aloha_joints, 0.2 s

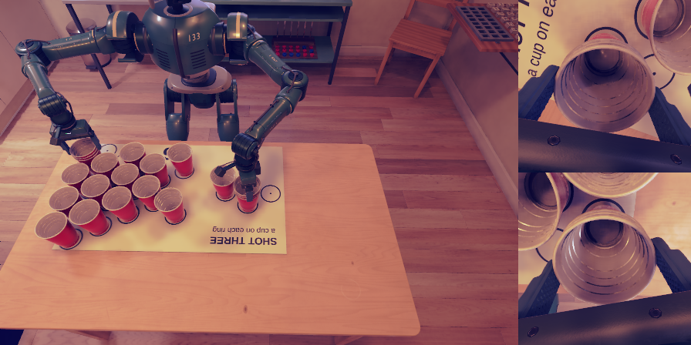R joints 85 74 -89 111 -93 87 -157, 404 -356 135, 0 0 -100, 25 -97 0, 93. L joints 86 39 -88 73 88 -89 -44, 561 255 136, 0 0 -100, -98 -21 0, 91. Torso joints 332. Base. Camera 1108 296 975, -58 0 -81, -1 100 1
[1.508, 0.677, -1.540, 1.279, 1.528, -1.552, -0.760, 0.83, 1.487, 1.294, -1.552, 1.944, -1.615, 1.521, -2.746, 0.84, 0.332, 0.000, 0.000, 0.000]

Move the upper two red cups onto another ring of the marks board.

[1.507, 0.678, -1.541, 1.279, 1.528, -1.552, -0.760, 0.82, 1.487, 1.295, -1.552, 1.943, -1.616, 1.521, -2.746, 0.84, 0.332, 0.000, 0.000, 0.000]
